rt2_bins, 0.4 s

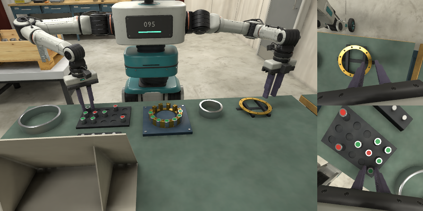R 291 -295 892, 0 0 -100, 53 -85 0, 29. L 277 546 928, 0 0 -100, -28 96 0, 34. Base. Camera 1078 24 1405, -84 1 -55, 2 100 -2

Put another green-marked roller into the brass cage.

0 129 128 127 128 128 128 255 128 128 128 128 128 128 187 128 128 128
